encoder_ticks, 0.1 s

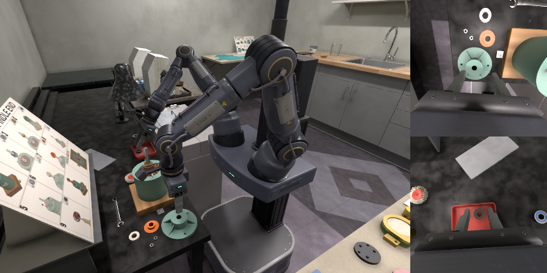R joints 68 36 57 121 -102 30 58, 474 -336 813, 54 0 -84, 0 -100 0, 40. L joints -18 33 -9 101 -19 52 19, 465 154 860, 0 0 -100, -4 -100 0, 61. Torso joints 440. Base. Camera 609 622 1366, -41 -77 -49, -88 48 0
2820,2461,2692,3423,891,2387,2706,40,1846,2422,1941,3193,1833,2634,2270,61,440,0,0,2048

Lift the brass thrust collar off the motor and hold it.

2819,2461,2692,3423,891,2387,2705,40,1808,2398,1966,3133,1841,2736,2255,45,440,0,0,2048
